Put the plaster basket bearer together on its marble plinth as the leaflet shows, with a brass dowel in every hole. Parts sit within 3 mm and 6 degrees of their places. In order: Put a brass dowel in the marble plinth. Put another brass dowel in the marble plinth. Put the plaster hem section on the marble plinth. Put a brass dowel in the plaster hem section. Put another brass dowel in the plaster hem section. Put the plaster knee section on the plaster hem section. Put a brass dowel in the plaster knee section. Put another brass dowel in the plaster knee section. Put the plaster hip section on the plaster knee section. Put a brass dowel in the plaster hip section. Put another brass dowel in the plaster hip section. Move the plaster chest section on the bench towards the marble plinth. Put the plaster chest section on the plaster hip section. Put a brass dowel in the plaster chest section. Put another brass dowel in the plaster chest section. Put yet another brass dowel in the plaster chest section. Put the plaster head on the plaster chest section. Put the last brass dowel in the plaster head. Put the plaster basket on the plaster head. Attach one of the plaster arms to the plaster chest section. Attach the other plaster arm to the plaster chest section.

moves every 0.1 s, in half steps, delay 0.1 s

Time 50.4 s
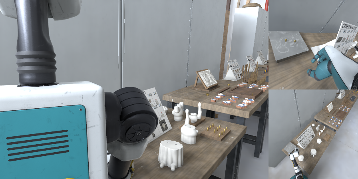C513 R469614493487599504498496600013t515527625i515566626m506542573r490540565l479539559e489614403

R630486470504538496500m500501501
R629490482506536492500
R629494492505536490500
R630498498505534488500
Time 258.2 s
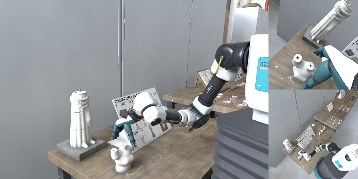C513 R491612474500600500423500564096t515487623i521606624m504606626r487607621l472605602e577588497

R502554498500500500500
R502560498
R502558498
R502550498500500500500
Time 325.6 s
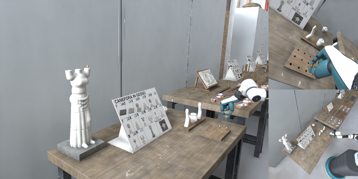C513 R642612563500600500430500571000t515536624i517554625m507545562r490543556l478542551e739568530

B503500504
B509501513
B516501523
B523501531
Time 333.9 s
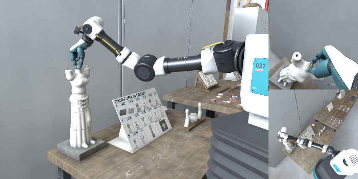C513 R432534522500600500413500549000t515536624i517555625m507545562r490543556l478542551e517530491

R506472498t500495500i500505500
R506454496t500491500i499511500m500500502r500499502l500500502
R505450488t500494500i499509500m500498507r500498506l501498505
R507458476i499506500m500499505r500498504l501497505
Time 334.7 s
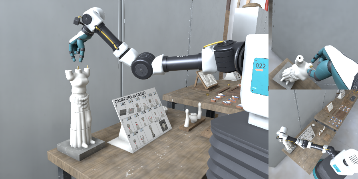C513 R434525513499600501412499548013t515527624i516566625m506544570r490540564l479540557e514529486

R542568408500496492500m500500502
R545580413501494490500
R545586421501492490500m500500502
R547586423500490492500
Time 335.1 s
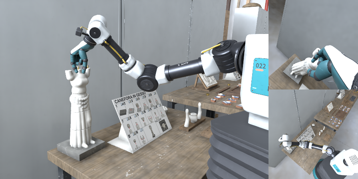C513 R440536497503600502411501546013t515527624i516567625m506544572r490540566l478540559e520543490

R549586421502486498500
R551584419500482502500
R555584421498482502500
R559584423496480504500
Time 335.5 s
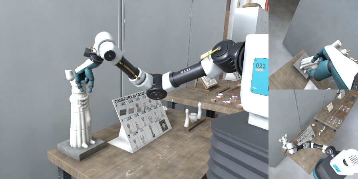C513 R451556479505600505407503537013t515527624i516567625m506544574r490540566l478540559e530554497

R560580430496482504500
R560572438494484504500
R553558449492486504500
R542542461494490502500
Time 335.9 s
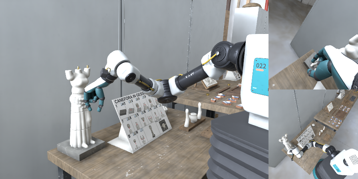C513 R461571467502600504404501527013t515527624i516567625m506544574r490540566l478540559e542561504

R525522478496494500500
hold
R500498496
hold
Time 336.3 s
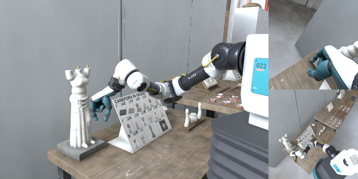C513 R469579461500600500402500520013t515527624i516567625m506544574r490540566l478540559e547561508

hold
B498500498
B493500490
B486500480
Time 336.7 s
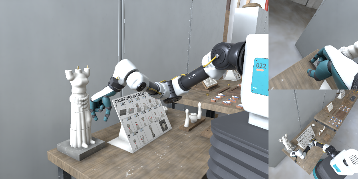C513 R468579461501600500402501521013t515527624i516567625m506544574r490540566l478540559e547562507

R508494500500500502500 B479500470
B471500460
B465500450
B459500442
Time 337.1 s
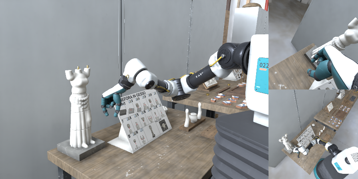C513 R480579478500600500404500529013t515527624i516567625m506544574r490540566l478540559e564560519

B454501435
R502496498 B451501430
B448502426
B445502422
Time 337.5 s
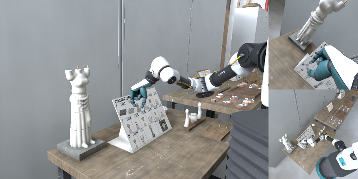C513 R507579508500600500410500545013t515527624i516567625m506544574r490540566l478540559e601561535

B444502421
B446502422
B446502423
B448502426
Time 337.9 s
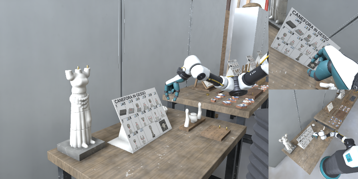C513 R554579541500600500423500564013t515527624i516567625m506544574r490540566l478540559e652561545

B452501431
B456501436
B461501444
B466500453
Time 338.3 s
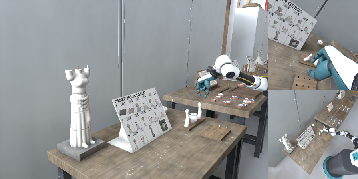C513 R608578563500600500441500581013t515527624i516567625m506544574r490540566l478540559e697561544

B473500462
B480500471
B487500481
B495500492
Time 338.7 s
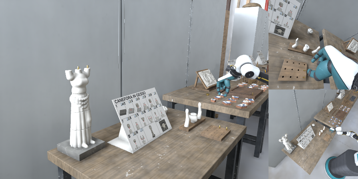C513 R635579568500600500451500587013t515527624i516567625m506544574r490540566l478540559e723562539

hold
hold
hold
hold
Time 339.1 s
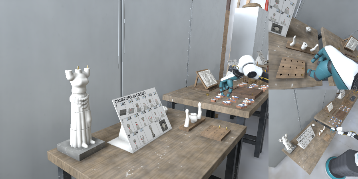C513 R640579569500600500453500588013t515527624i516567625m506544574r490540566l478540559e726562538

hold
R500520508500496498500
R497550520500490498500
R498582532500484496500
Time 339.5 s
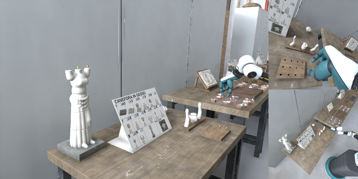C513 R640580570500600500452500588013t515527624i516567625m506544574r490540566l478540559e726562538

R500600538500480496500
R505612542498478498500
R509618545500478500500
R517622543500478502500
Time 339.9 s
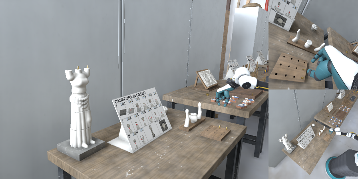C513 R640600578503600499441503581013t515527624i516567625m506544574r490540566l478540559e729566534

R522620539500480504500
R520608531502484506500
R517594521504488506500
R509576509
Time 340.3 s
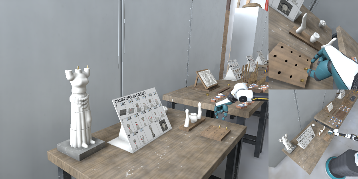C513 R643622586502600498431503573013t515527624i516567625m506544574r490540566l478540559e730572529

R504558502
R498530498
hold
hold
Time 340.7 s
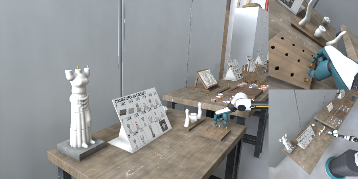C513 R645637588500600500428500570013t515527624i516567625m506544574r490540566l478540559e727577524

hold
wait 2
R500496502
hold
hold
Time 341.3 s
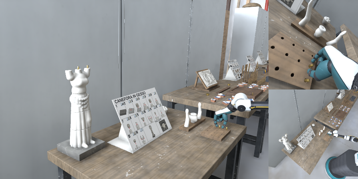C513 R645638588500600500428500570013t515527624i516567625m506544574r490540566l478540559e727577524

hold
Rt500505500i500495500
hold
Ri500495500
Rt499504500i500495500
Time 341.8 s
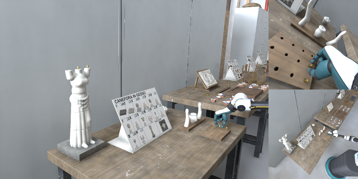C513 R645637588500600500428500570008t515530624i516563626m506544574r490540566l478540559e727577524

Rt499504500i500495500
Rt500504500i501494500
Rt500504500i500494500
Rt500504500i500494500
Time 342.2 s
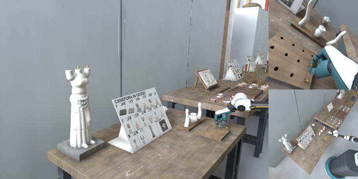C513 R645637588500600500428500570000t515535624i516557626m506544574r490540566l478540559e727577524

Rt500502499i500497499
Rt501506498i501493497m500500499r500500499l500500499
Rt501510496i502489495m500500497r500500497l501500497
Rt502512496i502492496
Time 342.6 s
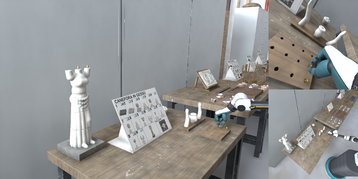C513 R645637588500600500428500570000t515535625i516553626m506544573r490540565l478540559e727577524

Rm500500497r500500497
Rt501510497m500500497r500500497l500500498
Rt501508497m500500497l500500498
Rm500500497r500500497l500500498
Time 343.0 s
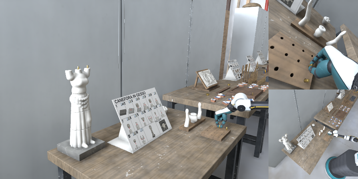C513 R645638588500600500428500570000t515537624i517555626m506544569r490540561l479540556e727577524

Rm500500497r500500497l501501498
hold
R500486498m500500497r500501498l500501498
R500472498
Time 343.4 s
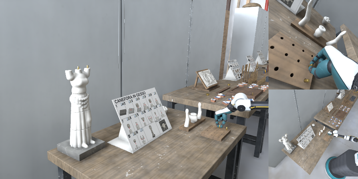C513 R645637588500600500428500570000t515537623i517555625m506544566r490540559l479541553e727577524

R496452496
R493436490498502500500t502508498m500501498r499501499l500501499
R487414481498504500500
R484394471498506500500
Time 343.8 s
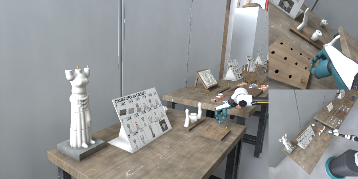C513 R644627587500600500429500571000t515537624i517555625m506545564r490541557l478541552e729574527

R480382463500506498500r500501499l500500499
R478378461500508498500
R482390463500508500500
R488410467500508500500
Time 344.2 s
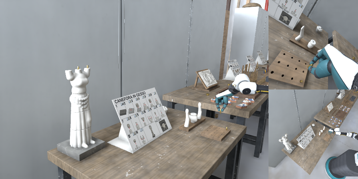C513 R640604580500600500433500574000t515537624i517555625m506545563r490542556l478542551e733564535

R493442478
R495470490500502500500
hold
hold
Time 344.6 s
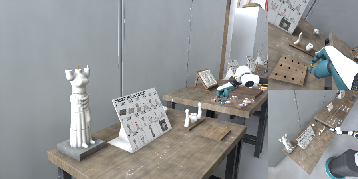C513 R639594577500600500435500576000t515537624i517555625m506545563r490542556l478542551e733558539

hold
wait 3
R498498496
hold
hold
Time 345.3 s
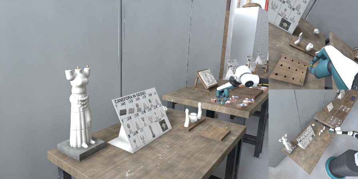C513 R639594577500600500435500576000t515537624i517555625m506545563r490542556l478542551e733558539

hold
B502500502
B506500508
B512501517
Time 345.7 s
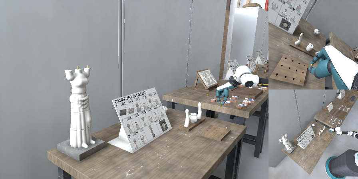C513 R638594576500600500435500576000t515537624i517555625m506545563r490542556l478542551e732558539

B519501527
B525502536
B531502544
B536503551
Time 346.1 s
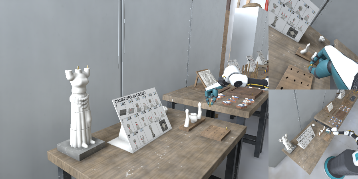C513 R616594572500600500428500569000t515537624i517555625m506545563r490542556l478542551e716559543

B540504557
B544504563
B546504566
B550505571
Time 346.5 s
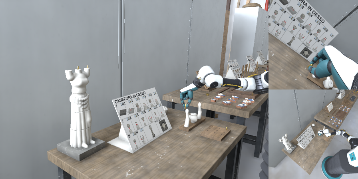C513 R573594559500600500417500555000t515537624i517555625m506545563r490542556l478542551e680559548

B551506572
B552506574
B551506573
B550505572
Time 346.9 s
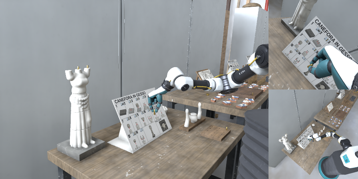C513 R530594536500600500408500538000t515537624i517555625m506545563r490542556l478542551e632559545

B548505569
B545504564
B542504560
B537503553
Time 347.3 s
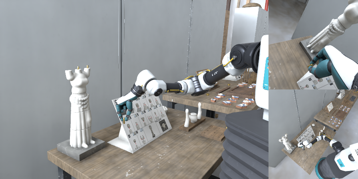C513 R490594501500600500402500518000t515537624i517555625m506545563r490542556l478542551e587559532

B533503547
B527502538
Rt503509498r500501499 B521502530
B515501522
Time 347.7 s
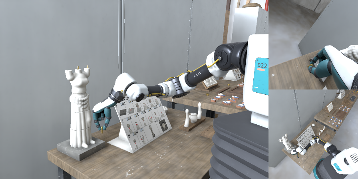C513 R466594471500600500400500502000t515537624i517555625m506545563r490542556l478542551e559558518

B508500513
hold
Rt500507498i500492497
Rt500504498i500495498r500500501
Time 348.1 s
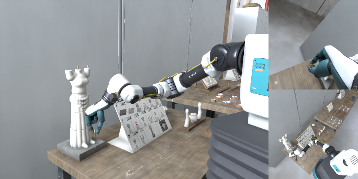C513 R462594465500600500400500499000t517537624i517555625m506545563r490543555l478542551e551558514

Rt499503499i500496499m500499502r500499502l501499502
R498498496m500499503r500499503l501499503
Rm500499504r500499503
hold
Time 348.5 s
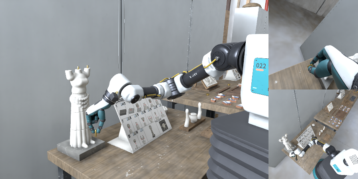C513 R462594465500600500400500499000t516536624i516555626m506544565r490542558l479541553e551558513

hold
R484482505500504502500
R465464514502510502500
R447442521502516500500
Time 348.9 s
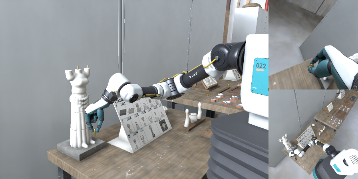C513 R460592466499600500400499501000t516536624i516555626m506544567r490542559l479541554e551559512

R434426528502520500500
R430414534502522500500
R430404538502524498500t500505499i501495498l500500501
R435398540502524496500t500506498i501494497
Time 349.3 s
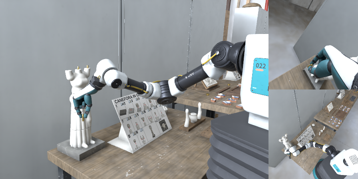C513 R446577472500600501401500515000t516536624i516555626m506544567r490542559l479541554e540561502

R443396543502522496500t500507498i501493498m500500499r500500499l500500499
R449392545502522498500t500508497i501492497m500501498r500501498
R455386545500520500500t500508497i501491497m500500497l500501498
R461386542500518502500i502490496m500500497r500501498l500501498
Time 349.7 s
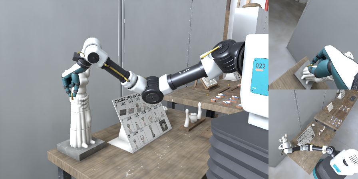C513 R433556481503600501405503531000t516537624i516555625m506544566r490542558l478541553e523554485

R467384546500518502500t501509498m500500498
R471386554500518504500i502491497m500501498r499501498
R476396565502516504500
R481416575502514504500
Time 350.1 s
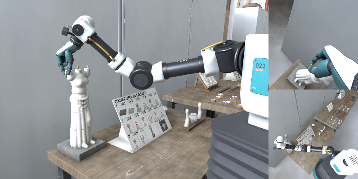C513 R426534491502600499409502542000t516537624i517554625m506545563r490543556l478542551e511536473

R489438577502510504500
R496466570502508504500
R501490556504506502500
R502514532
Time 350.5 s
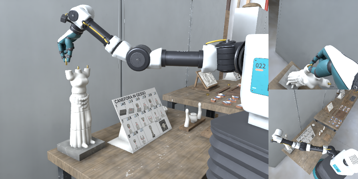C513 R423524505501600499412501547000t516537624i517555626m506545563r489543556l478542551e508518472

R503524512t500505498i500494498
R504518500t500503499i500496499m500499502r500499501l501500501
R504506500m500499503r500499503l501499502
Rm500499504
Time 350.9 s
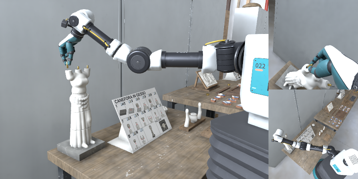C513 R423528509500600500413500549000t515536624i516555626m506545564r490543556l478542552e509520474

Rr500499502l501499502
hold
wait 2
R508496498
hold
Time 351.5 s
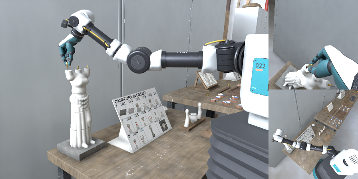C513 R423528509500600500413500549000t515536624i516555626m506544567r490541559l479540554e509520474

hold
hold
hold
R504500498502500504500
R504504500506500508500
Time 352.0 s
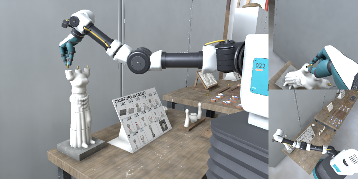C513 R423528509500600500413500549000t515536624i516555626m506544567r490541559l479540554e509521475

R506508500
R506508500
R506508500
R504508498
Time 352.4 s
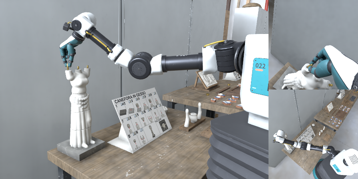C513 R423530509497600503413496549000t515536624i516555626m506544567r490541559l479540554e511526477

R504508498
R504508498
R504508498
R504508498
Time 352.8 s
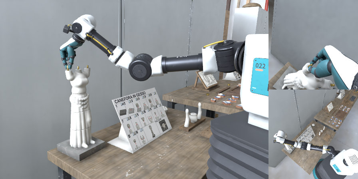C513 R423533510497600503413496549000t515536624i516555626m506544567r490541559l479540554e511528478

R504508498
R504506498
R504496498i500495498m500500501r500500501
Ri501494498
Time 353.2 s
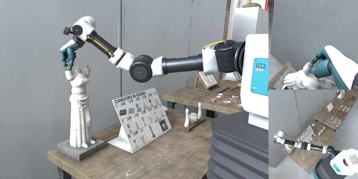C513 R423534509496600503413496549000t515537624i516555626m506544567r490541559l479540554e512530479

Rm500500499
Rt500505498i501495498m500500499r500500499
hold
hold
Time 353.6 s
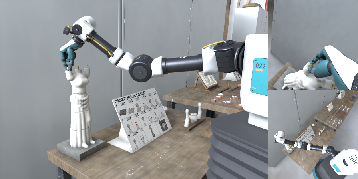C513 R423534509497600502413496549000t515536624i517555626m506544567r490541560l479540554e512529479

R504494498t500503499i500497499
Rt500501500i500499500r500500501
R504492498t500498500i500502500
R506490500t500496500i500504500
